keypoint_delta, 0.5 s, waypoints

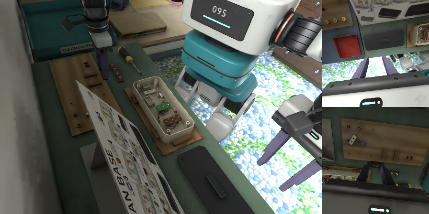R -161 494 602, 0 100 1, -44 -1 90, 37. L 273 395 193, 0 100 0, -48 0 88, 50. Base. Camera 583, 7 74 67, 100 -9 0

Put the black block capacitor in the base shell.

R641500448499498507504500487 L500499500 B500500500
